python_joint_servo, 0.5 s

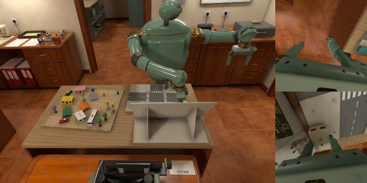R joints 94 0 -96 62 -112 87 -50, 543 66 69, 1 17 -98, -100 6 0, 51. L joints -9 87 42 117 160 -149 89, 340 458 243, 0 0 -100, 0 -100 0, 110. Torso joints 309. Base. Camera 1376 -169 812, -79 -4 -61, -2 100 -4
right.servo_j([1.643, -0.008, -1.681, 1.079, -1.956, 1.522, -0.876])
right.gripper.move(0.051)
left.servo_j([-0.156, 1.515, 0.729, 2.049, 2.793, -2.601, 1.547])
left.gripper.move(0.110)
torso.move(0.309)
base.move(0.000, 0.000, 0.000)

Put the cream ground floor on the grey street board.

right.servo_j([1.619, -0.025, -1.688, 1.042, -1.959, 1.502, -0.887])
right.gripper.move(0.041)
left.servo_j([-0.156, 1.515, 0.729, 2.050, 2.794, -2.602, 1.548])
